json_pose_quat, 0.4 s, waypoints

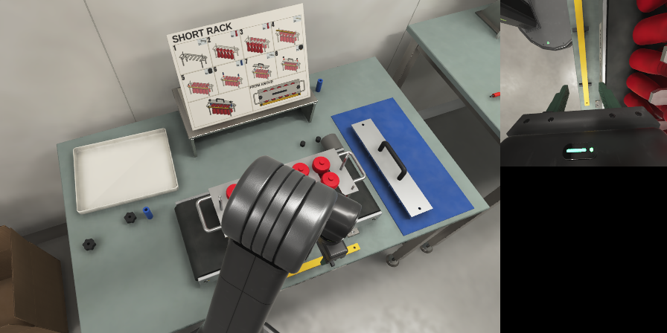R 186 -369 178, -1 0 -100, 99 -17 -1, 58. Base. Camera 40 -63 1082, 42 -26 -87, -51 -86 1
{"arm": {"position": [0.186, -0.369, 0.178], "rotation": [0.004, -0.765, -0.644, 0.000], "gripper": 0.058}, "base": [0.000, 0.000, 0.000]}

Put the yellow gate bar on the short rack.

{"arm": {"position": [0.183, -0.375, 0.129], "rotation": [0.001, -0.765, -0.644, 0.002]}}
